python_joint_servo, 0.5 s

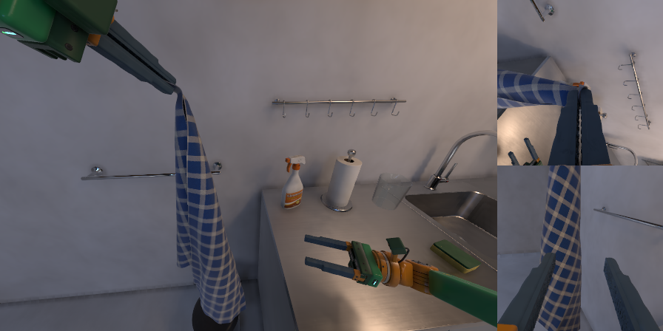R joints 84 74 -122 80 22 70 -129, 394 -184 1096, 35 93 1, 93 -35 -2, 54. L joints 136 16 -43 56 70 -109 -76, 419 87 1468, 79 -31 -53, 44 -32 84, 2. Torso joints 877. Head -5 28. Camera 144 -10 1475, 88 -8 -47, -9 -100 0
right.servo_j([1.467, 1.293, -2.121, 1.399, 0.377, 1.223, -2.253])
right.gripper.move(0.054)
left.servo_j([2.366, 0.271, -0.744, 0.975, 1.225, -1.903, -1.335])
left.gripper.move(0.002)
torso.move(0.877)
head.move(-0.088, 0.490)

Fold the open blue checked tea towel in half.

left.gripper.move(0.003)
